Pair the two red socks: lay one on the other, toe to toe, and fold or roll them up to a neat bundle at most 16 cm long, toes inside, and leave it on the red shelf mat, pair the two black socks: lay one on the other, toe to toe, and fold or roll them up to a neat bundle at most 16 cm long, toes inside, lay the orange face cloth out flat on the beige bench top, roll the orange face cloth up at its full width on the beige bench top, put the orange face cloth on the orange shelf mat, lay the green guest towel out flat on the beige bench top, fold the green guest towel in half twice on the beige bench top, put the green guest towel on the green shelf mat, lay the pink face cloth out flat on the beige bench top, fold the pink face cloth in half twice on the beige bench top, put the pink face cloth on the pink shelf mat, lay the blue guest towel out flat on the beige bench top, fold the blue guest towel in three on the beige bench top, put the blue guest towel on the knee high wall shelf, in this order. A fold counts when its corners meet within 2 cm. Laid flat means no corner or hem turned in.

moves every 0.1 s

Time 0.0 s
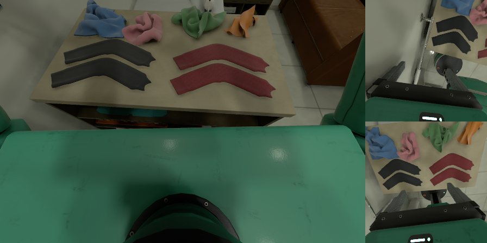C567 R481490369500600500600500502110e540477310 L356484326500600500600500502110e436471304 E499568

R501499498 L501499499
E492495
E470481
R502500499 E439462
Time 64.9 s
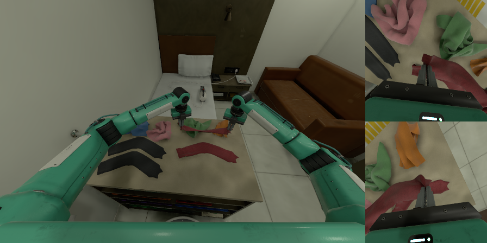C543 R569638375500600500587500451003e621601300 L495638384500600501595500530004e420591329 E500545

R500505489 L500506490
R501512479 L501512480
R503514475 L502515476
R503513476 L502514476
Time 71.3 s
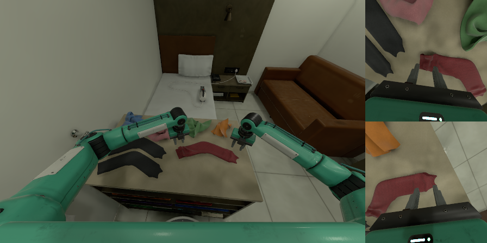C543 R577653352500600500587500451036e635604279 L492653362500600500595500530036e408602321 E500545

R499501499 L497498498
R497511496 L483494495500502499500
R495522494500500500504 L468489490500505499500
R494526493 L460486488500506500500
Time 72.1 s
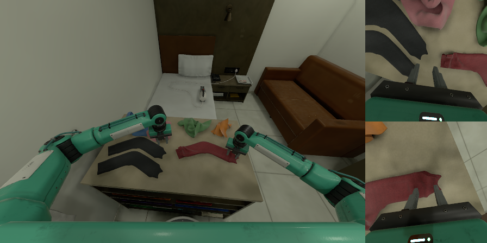C543 R573671348500600500587500451040e633610276 L467644354501600501599499516036e385597313 E500545

R499514498 L468492486500511501500
R500511499500500500503 L471494485499512500500
R500509499 L474494486499511500500
R499505499500500500493 L483496491
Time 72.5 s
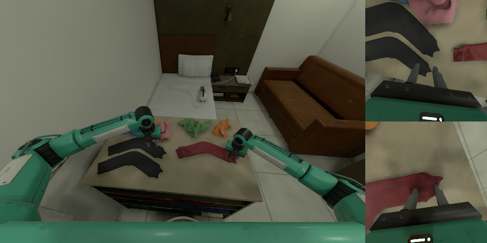C543 R574676348500600500587500451040e632612276 L455641349500600501600500500036e374594307 E500545

L494498496500502500500
hold
hold
hold
hold
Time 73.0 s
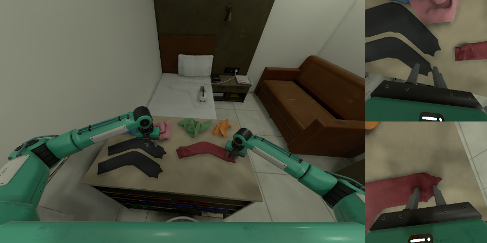C543 R573676348499600500587501451036e632612276 L455641349500600500600500499036e372593306 E500545

R500502499500500499505
hold
R500502499500500500496 L501500500
hold
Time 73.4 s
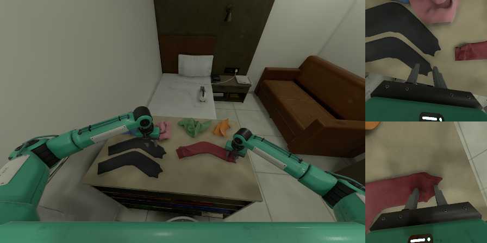C543 R573676349500600501587501451037e632612276 L455642349500600500600500500036e372593306 E500545

hold
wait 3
R500502499499500499492
R499502500499500499490
R498502500500500499491
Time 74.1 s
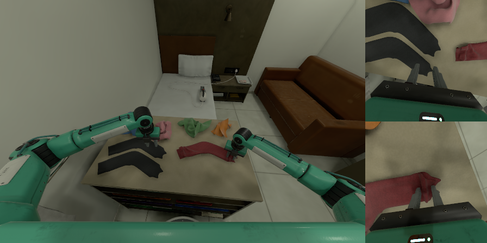C543 R573676349500600500587500451027e631612277 L455642349500600500600500500036e373593306 E500545

R497502500500500500490
R497502500
R497502500500500500493
R497502500
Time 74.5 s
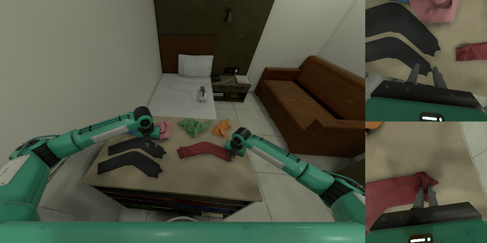C543 R572676349500600500587501451011e631613277 L455642349500600500600500500036e372593306 E500545

R497502500500500499496
R497502500
R497502500
R497502500
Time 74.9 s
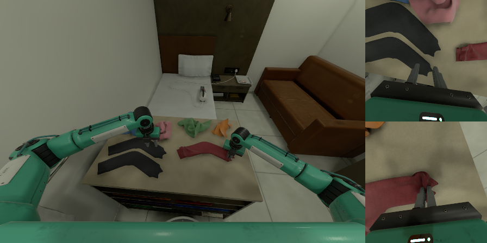C543 R571676350500600500587500451006e630613278 L455642349500600500600500500036e372593306 E500545

R497502500
hold
hold
hold
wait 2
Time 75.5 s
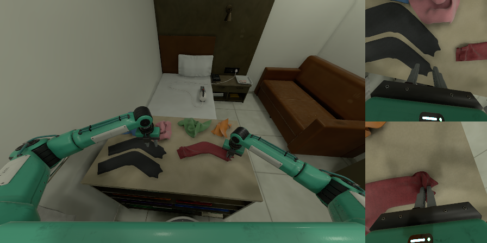C543 R571676350501600501587500451006e629613278 L455642349500600500600500500036e372593306 E500545

R497495499499497499500
R494487500499494497500
R490480500499493496500
R487475500499493495500 L499499499
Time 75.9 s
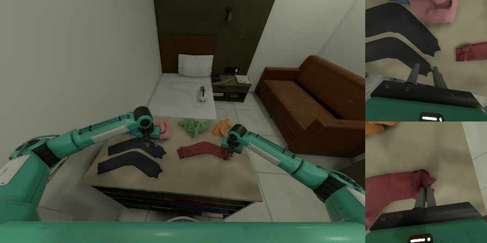C543 R567670350505600499591495458006e628612281 L455642349500600500600500500036e372593305 E500545

R484473501499493495500
R480473503500492496500
R477476504499493496500
R474478504499493496500
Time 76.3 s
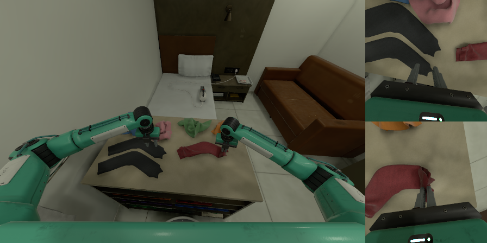C543 R560660352511599499594490467006e623611289 L455642349500600500600500500036e372593306 E500545

R471480504499493496500
R469483504499493495500e478491530
R468487505499493495500e479481534
R470490505499494496500e480479532
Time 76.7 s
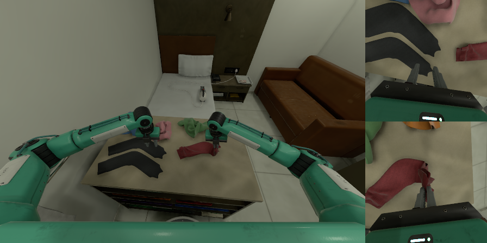C543 R545653354518598499596482479006e614607302 L455642349500600500600500500036e372593305 E500545

R481495502500496498500e487487520
R493498500
hold
hold
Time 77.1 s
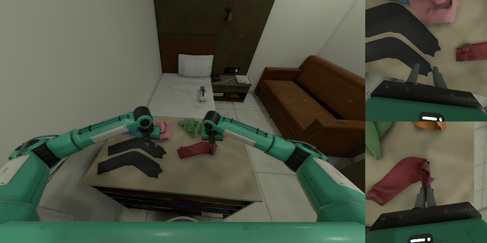C543 R542652355520598500596481481006e611604307 L455641349500600500600500500036e372593305 E500545

hold
hold
R501500499
hold
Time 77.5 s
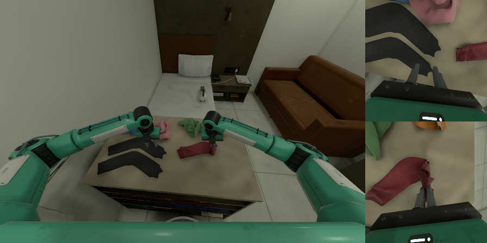C543 R542652355519598500596481481006e611604307 L455641349500600500600500500036e372593305 E500545

hold
hold
hold
R498499500500499500500
R486500502499497498500e488491514
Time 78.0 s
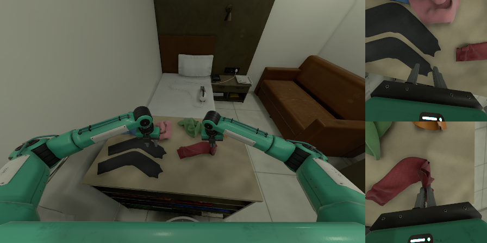C543 R542652355519598500596481482006e611604307 L455641349500600500600500500036e372593305 E500545

R474501504499495496500e476488523
R468504506500493496500e469494522
R468508504499493496500e468495520
R471512504499493496500e469492519
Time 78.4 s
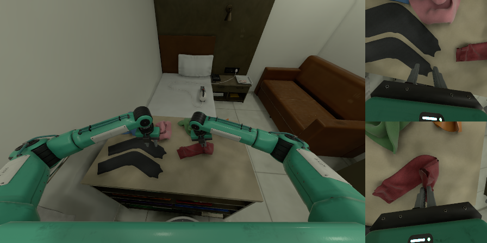C543 R528655357526597500596474492006e600600316 L455642349500600500600500500036e373593305 E500545

R473515503500493496500e469496515
R476518503500493496500
R479520502499493496500
R484521502499493496500
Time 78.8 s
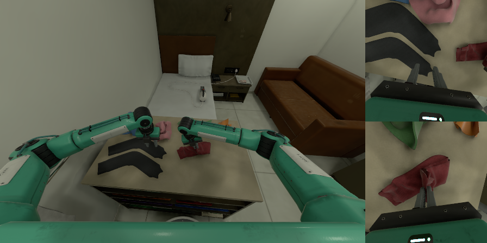C543 R518664359532595502595468502006e587601321 L455642349500600500600500500036e373593305 E500545

R487521501500492496500
R492519500500492496500
R495516500499493497500
R498509500
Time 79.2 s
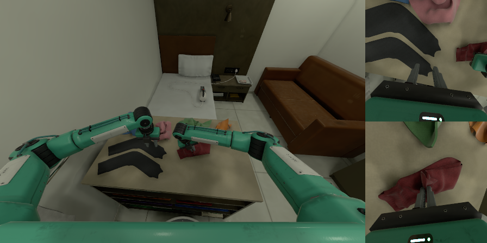C543 R515672360537593504592463512006e579603321 L455642349500600500600500500036e373593305 E500545

hold
R501499499501500500500
hold
R501499500500500500505
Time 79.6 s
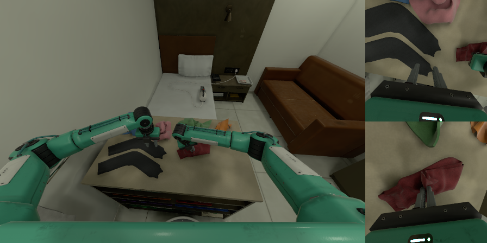C543 R514672360537593505592463513006e579604321 L455642349500600500600500500036e373593305 E500545

R500498500
R499497499500500500512
R498497499
R497496499
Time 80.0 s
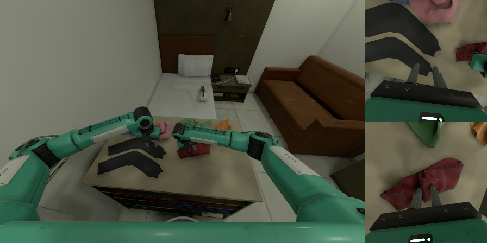C543 R514672360537593505592462513022e578604322 L455642349500600500600500500036e373593305 E500545

R495494498
R493493498
R491493498
R491493497
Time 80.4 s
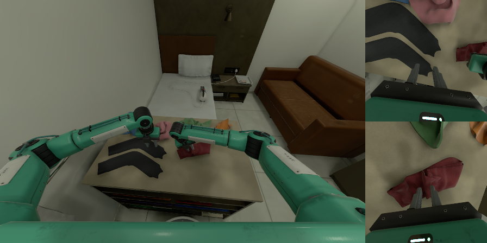C543 R511669360537593505592463513022e576603322 L455642349500600500600500500036e373593305 E500545

R492491497
R493488498500500501506
R494484499499501507500e507494502
R496481500499502514506e519495500
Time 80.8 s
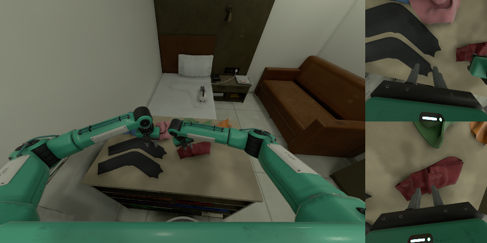C543 R507663359531595504594469512034e576601323 L455642349500600500600500500036e373593305 E500545

R500478500498502517500
R501476500498502517506
R501475501498503517500
R501477501498503516500
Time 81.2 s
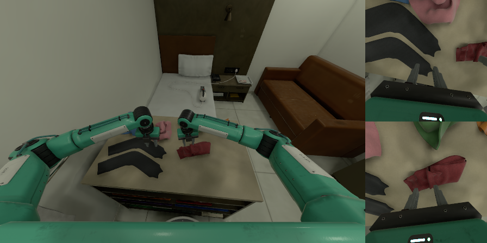C543 R507653360506600501599494509040e587600321 L455641349500600500600500500036e373593305 E500545

R501486500499501510500
R500495499
R500499499
hold
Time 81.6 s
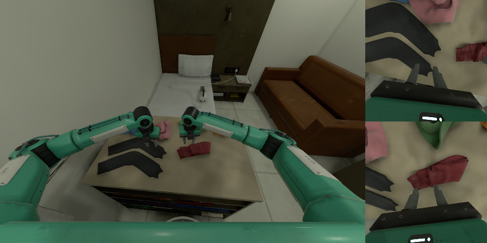C543 R507651360500600500600500509040e591601319 L455641349500600500600500500036e373593305 E500545

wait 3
R501499499
hold
hold
R519503501500504500500
R537507503500507500504
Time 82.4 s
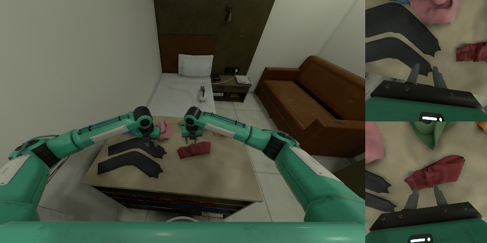C543 R513652360501600500600499505042e593601318 L455642349501600500600499500036e373593305 E500545

R545509504500507501500
R543509505500507501500e530498486
R541512505500508500500e526497486
R537514505500508499500
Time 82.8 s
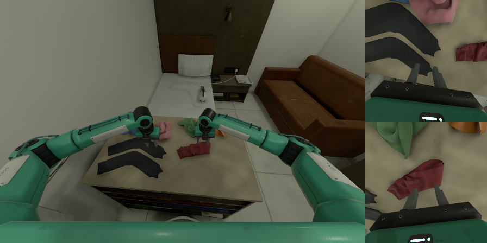C543 R528656363500600500600500495044e606601312 L455642349500600500600500500036e372593305 E500545

R531519504500507499500
R525523503500506500503
R518525503501506500500
R514525502501505500495
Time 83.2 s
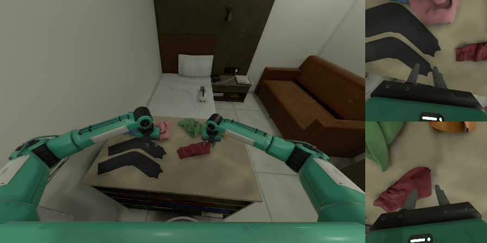C543 R540668365500600500599500484047e612603306 L455642349500600500600500500036e372593305 E500545

R509522500500503500500
R505518499
R502514499
R501511499
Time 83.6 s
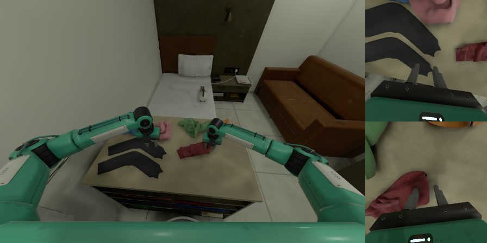C543 R542675365500600500598500483042e612607304 L455642349500600500600500500036e372593305 E500545

R500507499
hold
hold
hold
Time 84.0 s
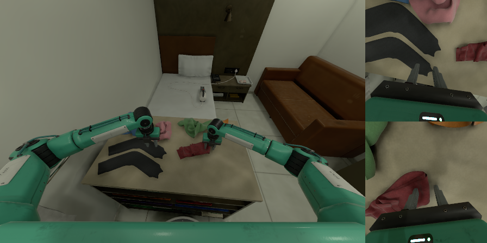C543 R542675365499600500598501483041e612607304 L455642349500600500600500500036e373593306 E500545

R499504499500500499494
R498504499500500499487
R498504499
R499504499500501499490
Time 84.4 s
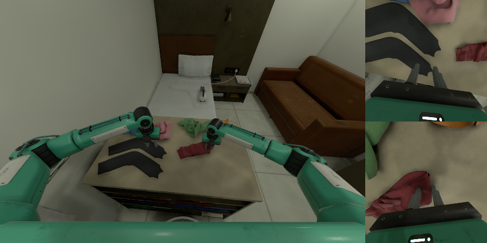C543 R541675366499600500598501483028e611607305 L455642349500600500600500500036e373593306 E500545

R499504499500500499490
R499504498499500499493
hold
R499505499500500499494
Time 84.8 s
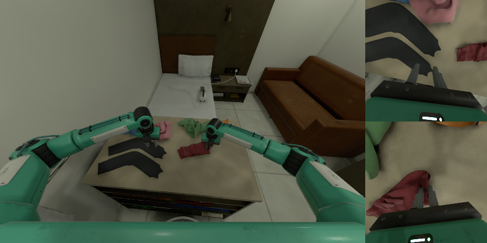C543 R540675366499600500598501482007e610607305 L455642349500600500600500500036e373593306 E500545

R498505499
R498504498
R497505498
R496505498
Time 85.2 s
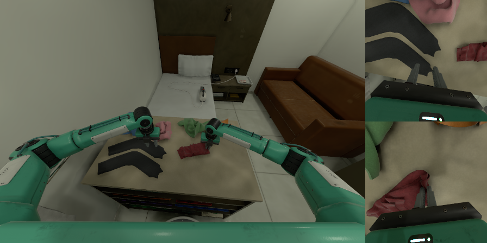C543 R539675366500600501598500482007e609607306 L455642349500600500600500500036e372593306 E500545

hold
hold
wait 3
R498499498499497499500
R497493498500494498500
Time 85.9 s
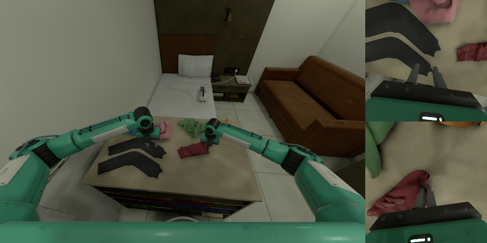C543 R539675366501600500599499484007e609607306 L455642349500600500600500500036e372593306 E500545

R494488497500493497500e496492509
R491483497500493497500
R489481496501493497500
R488482496501493497500
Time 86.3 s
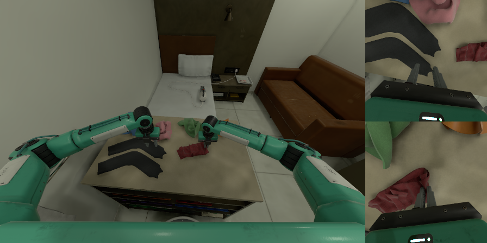C543 R535669365505600501600495494006e607604309 L455642349500600500600500500036e372593305 E500545

R486484495500493497500
R483485495500493498500
R481486495500493498500
R480488495500494497500
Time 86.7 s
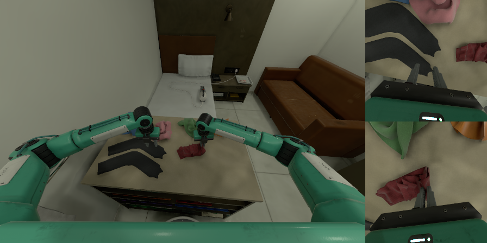C543 R528662363508600502600492505006e603602313 L455642349500600500600500500036e372593305 E500545

R479490494500494497500
R479492494501493497500
R479496494501493497500
R478498493500493498500
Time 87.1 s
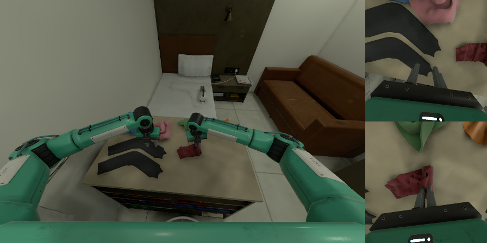C543 R520659361512599504598487513006e595601317 L455642349500600500600500500036e373593305 E500545

R479501494500493498500
R480503495501493497500e480498508
R481506495501493497500e481499508
R483508495500493498500
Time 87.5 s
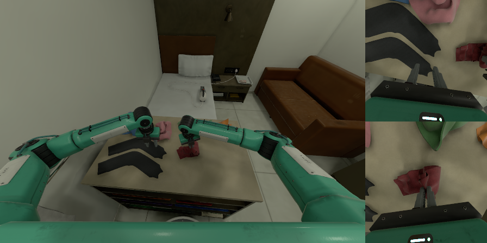C543 R510661359516598506595483525006e587601320 L455642349500600500600500500036e373593305 E500545

R485510495500493498500
R487510496501493497500
R489512496501493497500
R491513497501493498500
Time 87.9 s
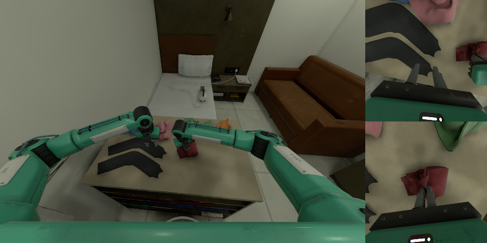C543 R504666358520598509591479535006e581603322 L455641349500600500600500500036e373593305 E500545

R495513498500493498500
R497511498500494498500
R499506499500496498500
hold
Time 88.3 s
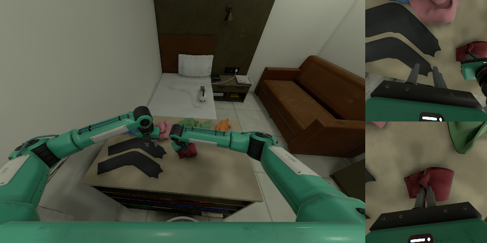C543 R502670357522597510587476542006e577604321 L455641349500600500600500500036e373593305 E500545

hold
hold
R501499499501500501507
R500498499501500501520
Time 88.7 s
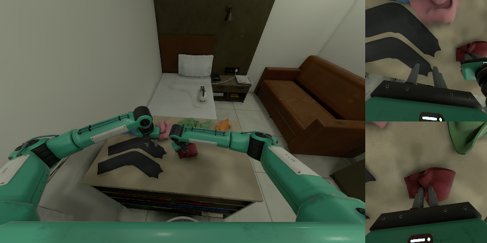C543 R502670357522597511587476542013e578604321 L455641349500600500600500500036e373593305 E500545

R499497499500500500500
R497495499
R496494498
R495493497
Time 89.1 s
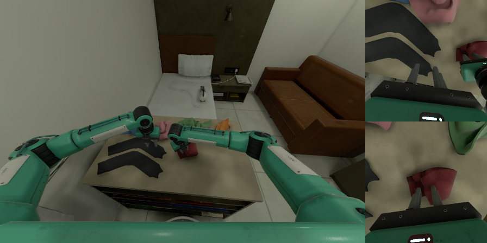C543 R501668357522597511587476542026e577603322 L455641349500600500600500500036e373593305 E500545

R495492497
R495490498
R497489499
R500487499500501501511
